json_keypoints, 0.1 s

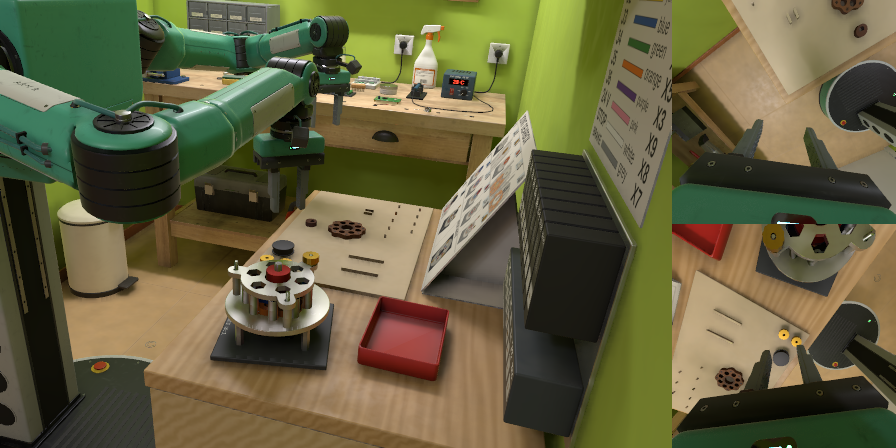R 515 -23 143, 0 0 -100, -80 -60 0, 37. L 470 429 184, 0 0 -100, -70 -71 0, 60. Camera 766 -878 503, -17 90 -41, 98 21 6
{"right": {"points": [515.1, -23.1, 263.4, 538.0, -5.8, 143.5, 492.4, -40.1, 143.4]}, "left": {"points": [470.6, 429.1, 303.5, 441.9, 400.6, 183.6, 498.6, 457.7, 183.5]}}

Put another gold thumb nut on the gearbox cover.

{"right": {"points": [512.5, -18.7, 255.6, 529.3, 4.4, 135.6, 495.7, -41.7, 135.6]}, "left": {"points": [470.6, 429.0, 303.5, 442.0, 400.6, 183.5, 498.6, 457.6, 183.4]}}
